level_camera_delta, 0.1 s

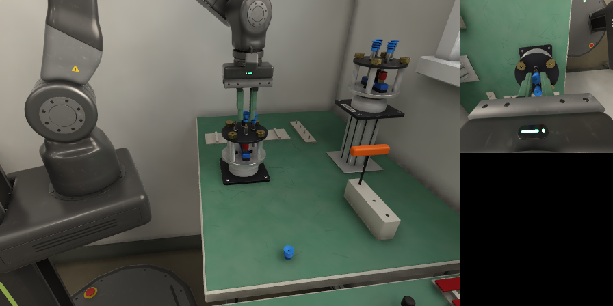R 39 254 620, 0 100 0, -99 0 -11, 17. Base. Camera 1259, 0 51 86, 100 1 0

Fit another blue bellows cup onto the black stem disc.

R501503499500500497483
